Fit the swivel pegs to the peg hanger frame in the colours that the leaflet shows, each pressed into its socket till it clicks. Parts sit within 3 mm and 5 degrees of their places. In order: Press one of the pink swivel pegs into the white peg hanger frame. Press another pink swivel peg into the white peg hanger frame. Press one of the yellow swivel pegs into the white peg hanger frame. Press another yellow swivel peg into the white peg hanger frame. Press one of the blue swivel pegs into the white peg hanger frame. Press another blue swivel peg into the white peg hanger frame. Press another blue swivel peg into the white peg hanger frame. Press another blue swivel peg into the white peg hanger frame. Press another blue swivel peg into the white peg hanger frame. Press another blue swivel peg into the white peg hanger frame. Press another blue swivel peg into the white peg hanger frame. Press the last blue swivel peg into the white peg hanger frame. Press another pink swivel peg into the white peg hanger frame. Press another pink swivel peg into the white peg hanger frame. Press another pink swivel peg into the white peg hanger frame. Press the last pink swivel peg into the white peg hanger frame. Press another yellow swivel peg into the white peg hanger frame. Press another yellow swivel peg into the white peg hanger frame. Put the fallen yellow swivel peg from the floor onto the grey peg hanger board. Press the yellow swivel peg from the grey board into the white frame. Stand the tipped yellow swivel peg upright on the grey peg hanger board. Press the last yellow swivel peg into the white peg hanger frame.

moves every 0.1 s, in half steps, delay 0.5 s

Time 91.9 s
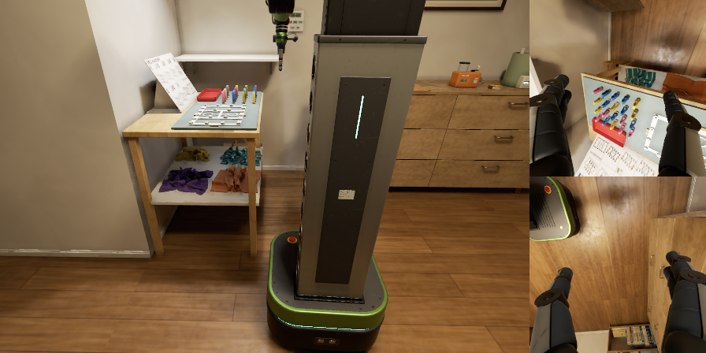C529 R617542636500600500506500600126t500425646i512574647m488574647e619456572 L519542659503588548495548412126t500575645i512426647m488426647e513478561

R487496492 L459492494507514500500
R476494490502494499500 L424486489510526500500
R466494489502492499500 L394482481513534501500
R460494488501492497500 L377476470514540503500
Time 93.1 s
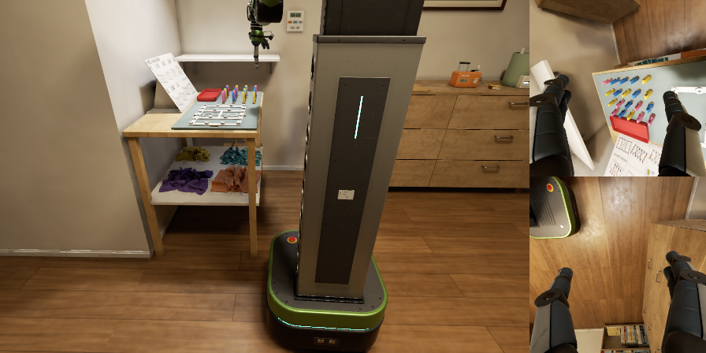C529 R607542636501600499499501600126t500425646i512574647m488574647e613454573 L488536651519582554463557427126t500575645i512426647m488426647e500487548

R462496487500492500500 L410478394498536518500
R463494489500490500500 L417478390495534518500
R464496486502490499500 L423478385494532519500
R465496485502490499500 L430478381491532518500
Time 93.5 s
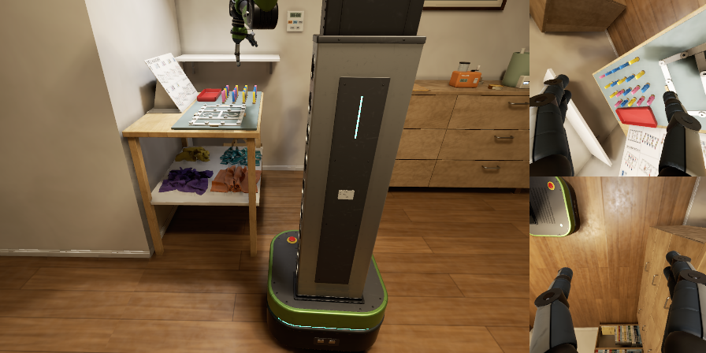C529 R600542635503600500493500600126t500425646i512574647m488574647e609455572 L470532637525582552443555440126t500575645i512426647m488426647e495492538

R465496485502492499500 L435478377489532520500
R464496486502492499500 L440476374486530519500
R464496486501492497500 L444476373486528519500
R463498484499490498500 L450476371484528519500
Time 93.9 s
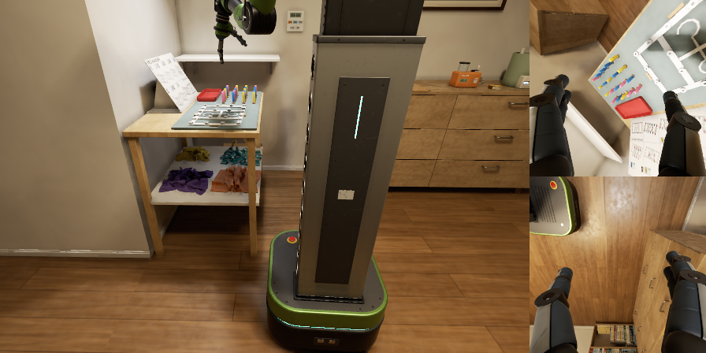C529 R594542634503600500488500599126t500425646i512574647m488574647e605454572 L456529619526585545427548452126t500575645i512426647m488426647e493496528

R464496486499490498500 L454476369484526519500
R465496485500490500500 L458474369481526518500
R464496483502490499500 L464474367480524516500
R466496482502492499500 L470472365477524516500
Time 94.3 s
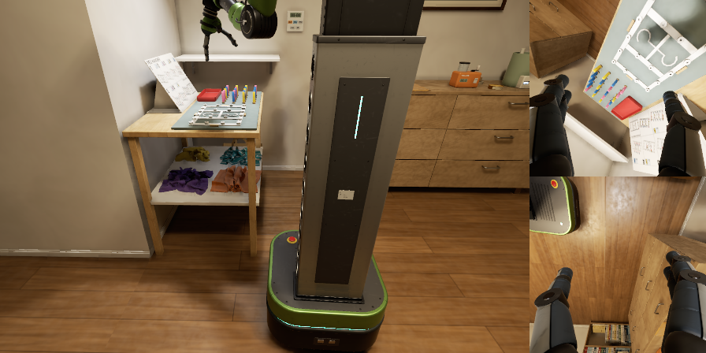C529 R588542633504600501484500599126t500425646i512574647m488574647e602456570 L446526601524590536416538462126t500575645i512426647m488426647e493498521

R464496483502492499500 L476470366477522516500
R467496484502492499500 L480470373476520514500
R470496484502492499500 L485472384477518513500
R477498487500494500500 L490476408481514508500
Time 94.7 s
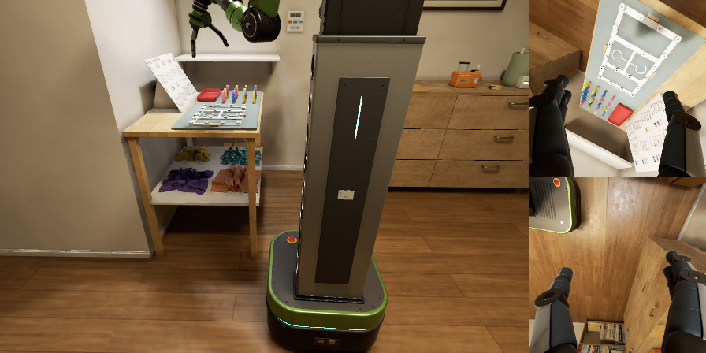C529 R581542631505600501478500597126t500425646i512574647m488574647e597454570 L437522577519595523407525474126t500575645i512426647m488426647e497501511

R485498489500496500500 L496482430486510507500
L499488460491506504500
R498498494500498500500
hold
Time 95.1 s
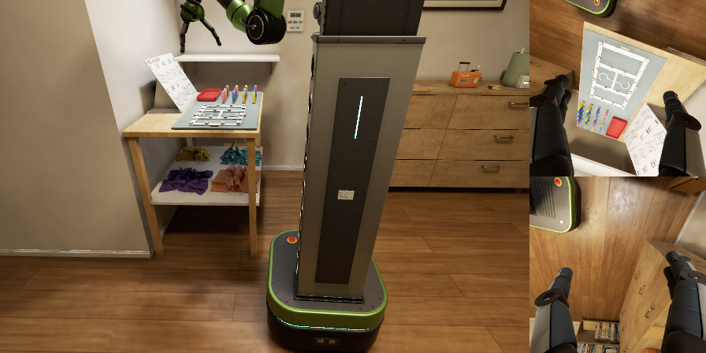C529 R575542629506600502473500596126t500425646i512574647m488574647e593456568 L433517556513599509403514483126t500575645i512426647m488426647e501502505

R502496496
hold
hold
hold
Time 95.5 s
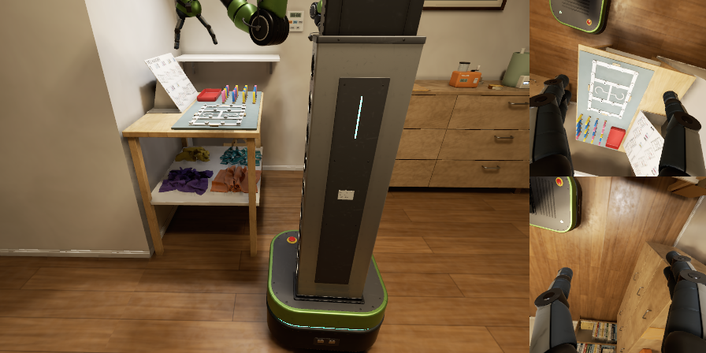C529 R573542628506600502471500596126t500425646i512574647m488574647e592456567 L432515547510599502401510487126t500575645i512426647m488426647e502502503

L502498496
L502496496
L504496495
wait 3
B501500500
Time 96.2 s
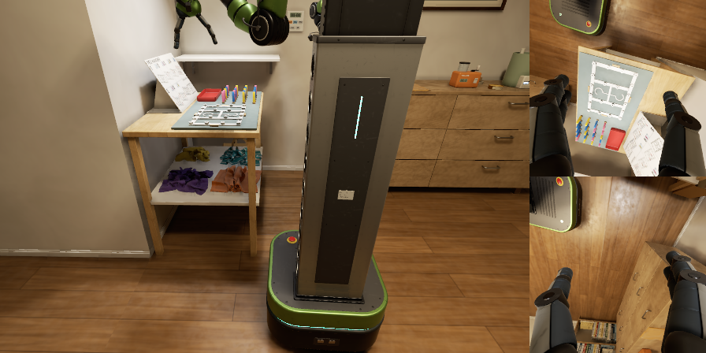C529 R573541628506600502471500596126t500425646i512574647m488574647e592455568 L432515547510599501401510487126t500575645i512426647m488426647e502502503

B504498501
B510496503
B517494505
B523491507
B528489509
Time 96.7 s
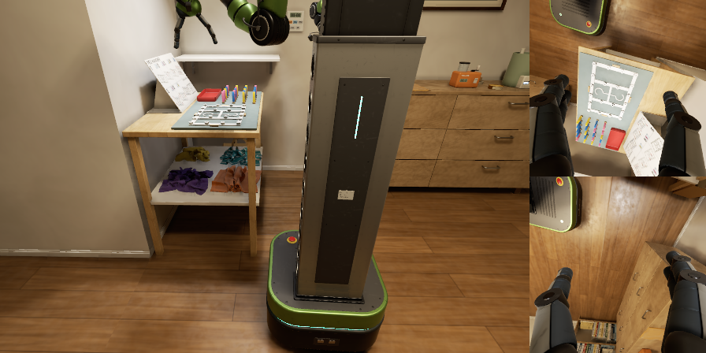C529 R573541628506600502471500596126t500425646i512574647m488574647e592455568 L432515547510599502401510487126t500575645i512426647m488426647e503502503

B534487510
B539485511
B543484513
B546483514
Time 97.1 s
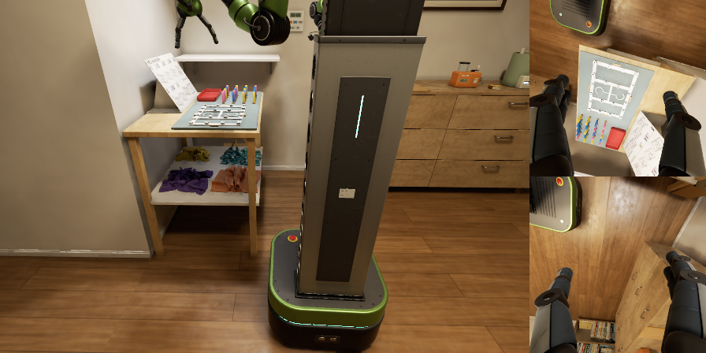C529 R573541633506600502470500595126t500425646i512574647m488574647e593455575 L434515550510599502402511486126t500575645i512426647m488426647e505502508

B550481515
B553480516
B555479516
B556479516
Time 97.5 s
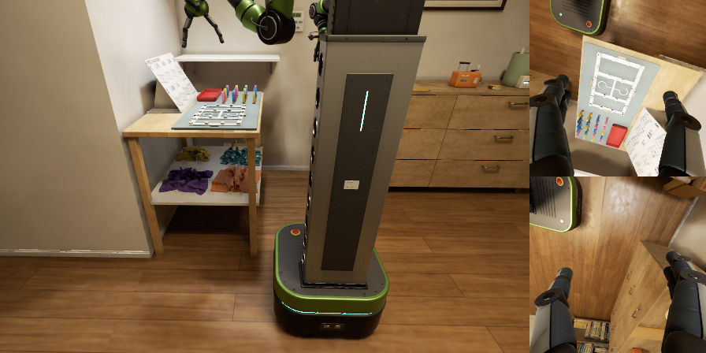C529 R575541649506600502467500594126t500425646i512574647m488574647e597455592 L438515561510599502402510482126t500575645i512426647m488426647e511502522

B557478517
B558478517
B557479517
B555480517
